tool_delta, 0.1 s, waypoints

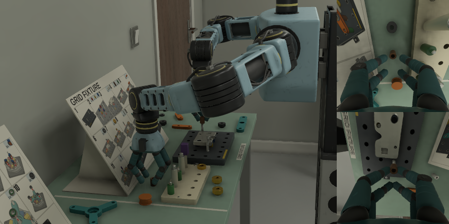R 94 506 1547, 0 100 0, -99 0 16, 10, tips 19 -11 131, 19 15 131, -19 6 128, -19 -6 128. L -75 560 1199, 1 100 0, 95 -1 -31, 23, tips 19 21 131, 19 -19 130, -19 -19 130, -19 19 130. Base. Camera 596, -1 30 95, 100 5 0

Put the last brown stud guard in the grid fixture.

R500500500500501500490t500508497i500488495m500495498r500504498 L500500514500499499502t500500500i500498501m500498501r500502501 B500500500
